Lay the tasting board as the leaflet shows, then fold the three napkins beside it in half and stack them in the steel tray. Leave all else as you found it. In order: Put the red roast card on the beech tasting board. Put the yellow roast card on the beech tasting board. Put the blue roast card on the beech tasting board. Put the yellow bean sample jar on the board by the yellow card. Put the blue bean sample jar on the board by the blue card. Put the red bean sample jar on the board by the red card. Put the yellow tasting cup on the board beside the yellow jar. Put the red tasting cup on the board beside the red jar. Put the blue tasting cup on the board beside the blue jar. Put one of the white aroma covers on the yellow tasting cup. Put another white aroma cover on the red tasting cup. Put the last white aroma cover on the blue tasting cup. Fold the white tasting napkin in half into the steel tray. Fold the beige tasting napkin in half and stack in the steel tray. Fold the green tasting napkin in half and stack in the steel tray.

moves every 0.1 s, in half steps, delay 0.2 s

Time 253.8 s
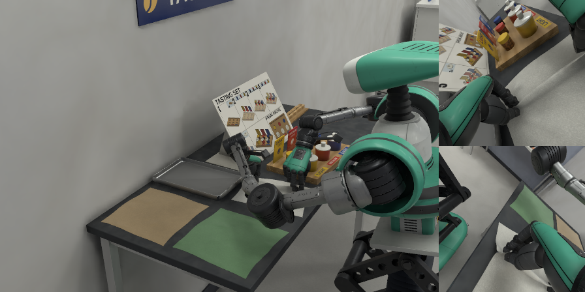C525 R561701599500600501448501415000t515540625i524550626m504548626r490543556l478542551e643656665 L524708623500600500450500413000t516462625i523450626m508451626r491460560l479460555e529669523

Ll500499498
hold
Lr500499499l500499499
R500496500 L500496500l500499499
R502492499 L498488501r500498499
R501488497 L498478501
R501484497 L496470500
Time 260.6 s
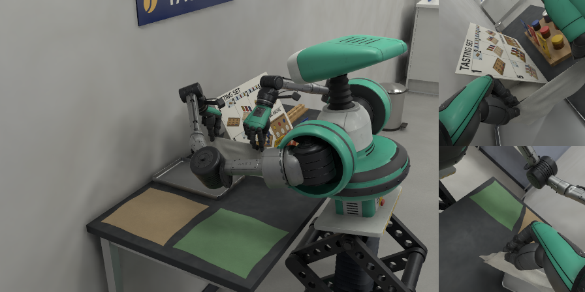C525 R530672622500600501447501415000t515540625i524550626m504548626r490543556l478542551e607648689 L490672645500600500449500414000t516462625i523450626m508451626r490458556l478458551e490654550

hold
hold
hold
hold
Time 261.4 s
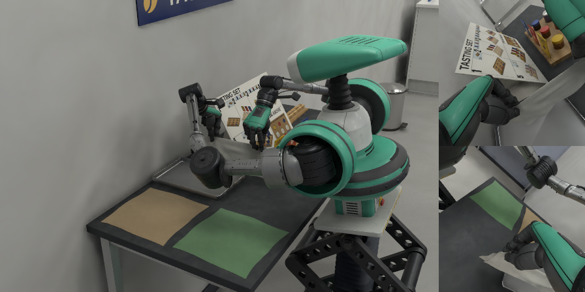C525 R530672622500600501447501415000t515540625i524550626m504548626r490543556l478542551e607648689 L490672645500600500449500414000t516462625i523450626m508451626r490458556l478458551e490654550

R493498504 L494498506501500502500
R485498510501500502500 L485498510503500505500
R472500520502498504500 L474498519506500511500
R462502527502498504500 L464500526507500512500
R457500530502500504500 L458500527509500513500
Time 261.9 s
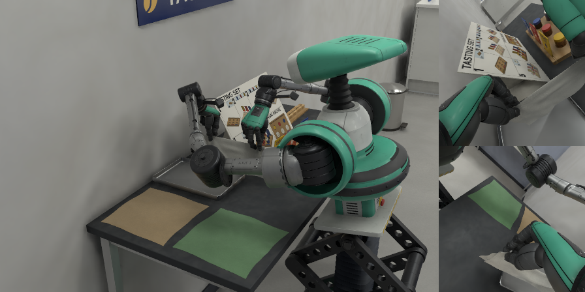C525 R528672623499600502447501415000t515540625i524550626m504548626r490543556l478542551e606649688 L488672646497600501449500414000t516462625i523450626m508451626r490458556l478458551e491653550

R457496530503500505500 L457500525510502515500
R458496527503498505500 L460500526509502516500
R459498524503498505500 L461500528508500514500
R460500526505500504500 L462502530510500515500
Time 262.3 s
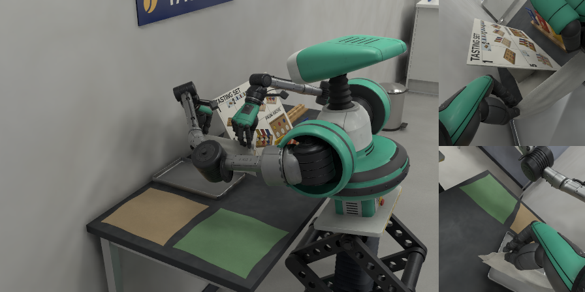C525 R519672630496600503448501415000t515540625i524550626m504548626r490543556l478542551e601650688 L479672652488599507448500414000t516462625i523450626m508451626r490458556l478458551e492651553

R459500529505500504500 L461502528510500515500
R462504527503498505500 L464508526508500514500
R465510523503498505500 L469512526507500512500
R469520523 L472520524505500509500
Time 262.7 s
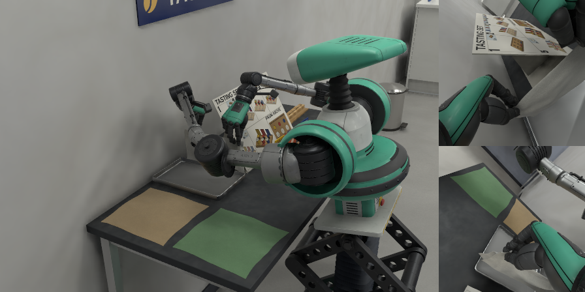C525 R510672635494600505448501414000t515540625i524550626m504548626r490543556l478542551e596651687 L470673659478597513448500414000t516462625i523450626m508451626r490458556l478458551e493648558

R475526525 L473526521e512486523
R483526518e499502498 L479526516e509484518
R488518511 L487518509e507490510
R496508505 L495508503
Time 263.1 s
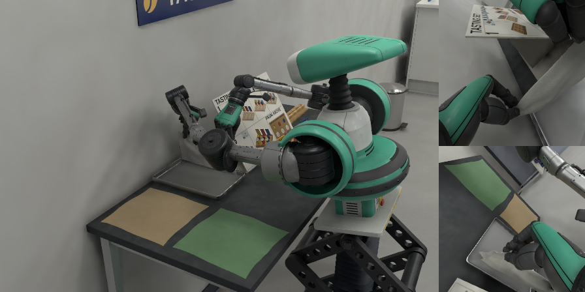C525 R504677641492599506449501414000t515541625i524550626m504548626r490543556l478542551e593652686 L464678663474595515448499414000t516462625i523450626m508451626r490458556l478458551e496646562

hold
hold
hold
hold
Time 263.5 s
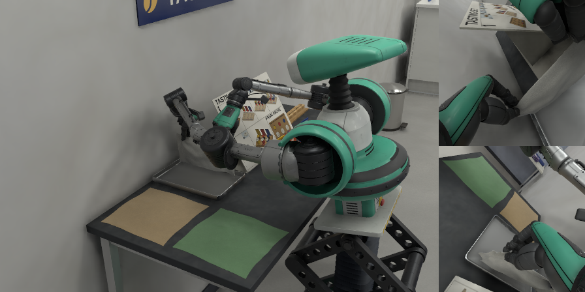C525 R503679641492599506449501414000t515541625i524550626m504548626r490543556l478542551e593652686 L463679664473595515448499414000t516462625i523450626m508451626r490458556l478458551e497645564

hold
hold
R499498498
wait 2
R502498499
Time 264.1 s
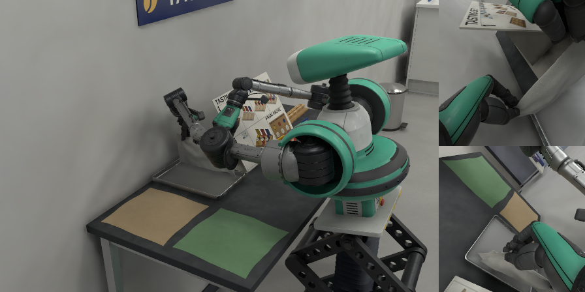C525 R502679641492599506449501414000t515541625i524550626m504548626r490543556l478542551e593652686 L463679664473595515448499414000t516462625i523450626m508451626r490458556l478458551e497645564

hold
R504502498 L502502499
R507510496 L508508498
R510516493 L511514494
R508518489 L510518490
R501518486 L503520485
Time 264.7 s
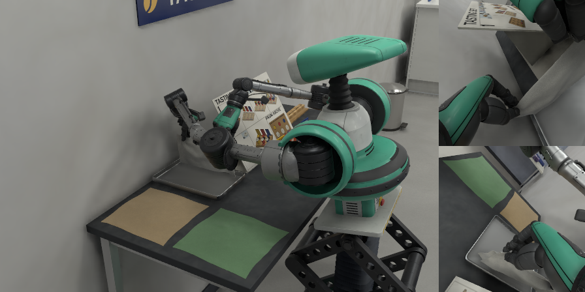C525 R503679641492599506449501414000t515541625i525550626m504548626r490543556l478542551e593653686 L464680664473595515448499414000t516462625i523450626m508451626r490458556l478458551e497646563

R495518482 L494520480
R490518481 L491520480502500499500
R489518479502500499500 L489518479504500498500
R489518476505500497500 L489518479505500497500
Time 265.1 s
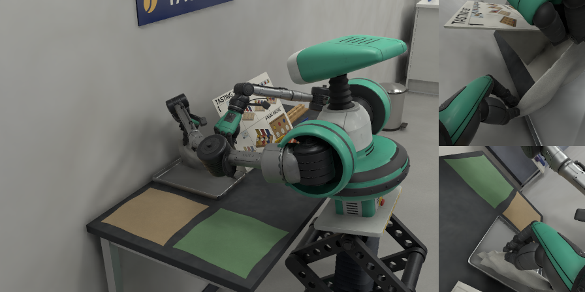C525 R503683638492599506449501414000t515541625i525550626m504548626r490543556l478542551e594654686 L465684661473595515448499414000t516462625i523450626m508451626r490458556l478458551e495650559

R489516476505500497500 L489518479505500497500
R489516479505500497500 L487516480505500497500
R487516480505500497500 L486516478505500497500
R487516480505500497500 L486516478504500495500
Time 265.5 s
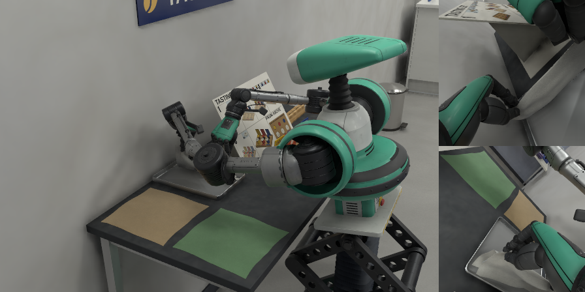C525 R501687634493599509449504414000t515541625i525550626m504548626r490543556l478542551e589656684 L462688657475595518448503414000t516462625i523450626m508451626r490458556l478458551e493654554

R486518478505500497500 L487518480504500495500
R487518480505500497500 L488516482505500497500
R491514482505500497500 L490514485505500497500
R496510488 L492508489
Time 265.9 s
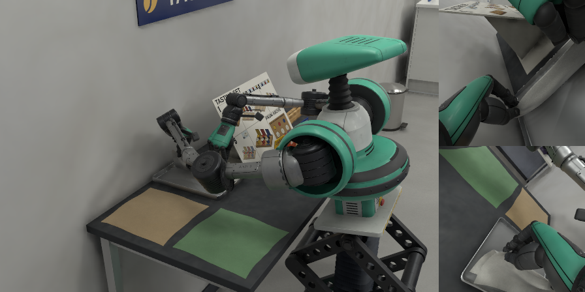C525 R498691630496599513449509414000t515541625i525550626m504548626r490543556l478542551e584657682 L459692653477595522449507414000t516462625i523450626m508451626r490458556l478458551e491658549

hold
R500500500
R500498500
hold
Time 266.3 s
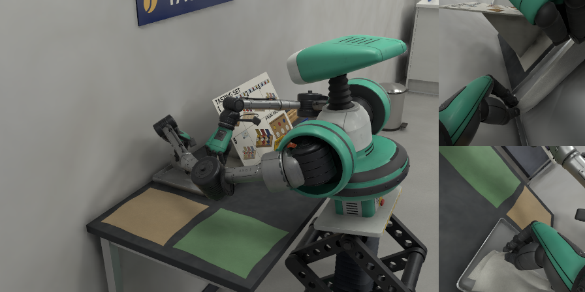C525 R497693627497599515449512415000t515541625i525550626m504548626r490543556l478542551e581658680 L458694650479595524449510415000t516462625i523450626m508451626r490458556l478458551e491660547

hold
R499506494503500501500 L496506493502500499500
R494512489504500498500 L492512489505500497500
R492516481505500497500 L489518483505500497500
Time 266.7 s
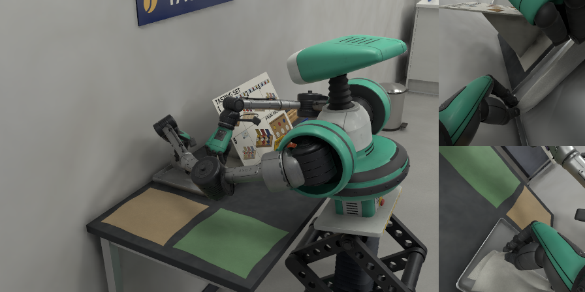C525 R497693627497599515449511415000t515541625i525550626m504548626r490543556l478542551e581658680 L458694650479595524449510415000t516462625i523450626m508451626r490458556l478458551e491660547

R490518481507500496500 L489518483505500497500
R491518480507500496500 L491518482507500496500
R491518482507500496500 L491518482507500496500
R491518484507500496500 L491520482507500496500
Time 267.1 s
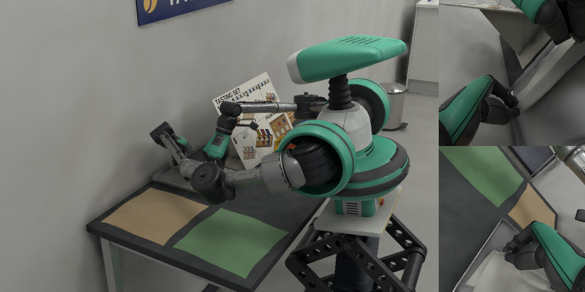C525 R495697624499598519450516415000t515541625i525550626m504548626r490543556l478542551e577658678 L456698647481594528449515415000t516462625i523450626m508451626r490458556l478458551e491663544

R490518485505500497500 L490520485507500496500
R489518483505500497500 L489520488505500497500
R489522483505500497500 L489520488505500497500e500504491
R489520483505500497500 L492520486505502497500e501506488
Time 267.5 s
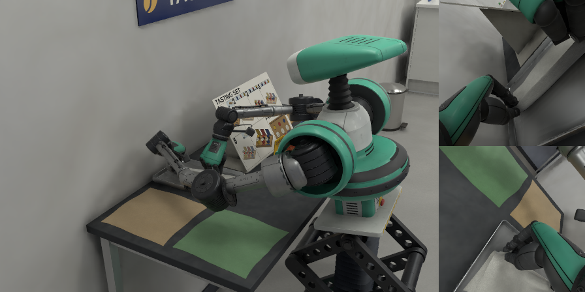C525 R493701621502597523450521416000t515541625i525550626m504548626r490543556l478542551e573659675 L454702644483593532450520416000t516462625i523450626m508451626r490458556l478458551e492666540

R491520484505500497500 L491520484505500497500
R493518488 L495520487
R494514489504500498500 L494514489504500498500
R497508495 L497510495
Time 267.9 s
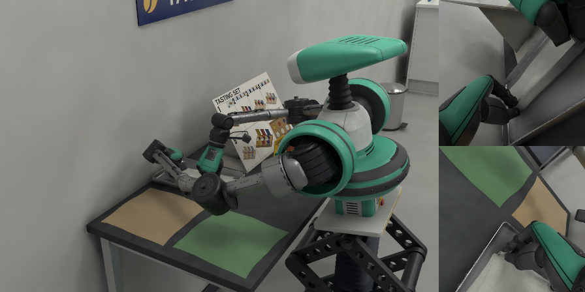C525 R491705618504596527451526417000t515541625i525550626m504548626r490543556l478542551e568660672 L452706641485592536450524417000t516462625i523450626m508451626r490458556l478458551e492668538

hold
hold
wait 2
L500504500
R498502501
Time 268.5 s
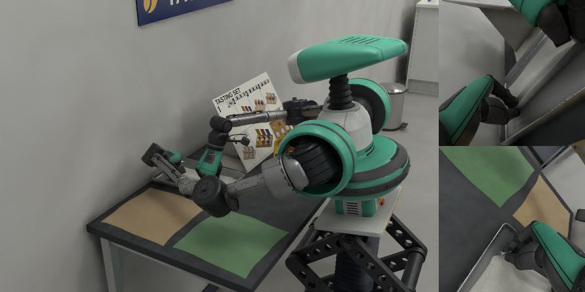C525 R490707617505596528451527417000t515541625i525550626m504548626r490543556l478542551e567661671 L451707641486592537450526417000t516462625i523450626m508451626r490458556l478458551e492669537

hold
R500500500
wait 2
Rm501490494 L500502500
R501498502t501517493i497493497m501495496r500499502l500499501 L500500500t501481492i499508496m498506495r500500501l501501501
R501496502t500501498i499505500m502506499r500498504l501499503 L500498500t500496497i501496500m499494498r500503503l501502505
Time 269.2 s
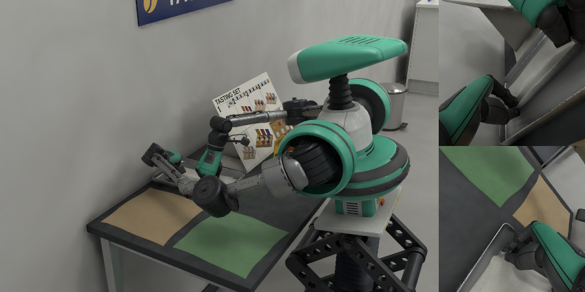C525 R490707617505596528451527417000t515541625i525550626m504548626r490543556l478542551e567661671 L451707640486592537450526417000t516462625i523450626m508451626r490458556l478458551e492669537

Rt500489500i500513500m503515500r500498508l501498507 L500496500t499508499i500488501m499485500r500503507
Rt500486500i500514500m502516500r500499505 Lt499511500i500487500m499484500r500501508
R502498499t500486501i500512499m501514500 L502496499t499512501i499486500m499488501r500500506
Rt500494500i500505499m501506500r500500502l500500502 Lt500505500i500493499l500500502
